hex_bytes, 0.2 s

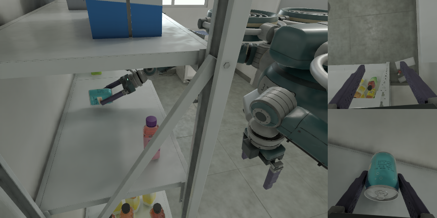R -245 414 666, -88 40 -25, -33 -13 94, 66. L 253 404 307, 23 96 14, 28 7 -96, 80. Camera 1677, 2 58 82, 100 -3 0

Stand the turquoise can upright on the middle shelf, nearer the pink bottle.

82279C80476E874A944DB800800800800800800000
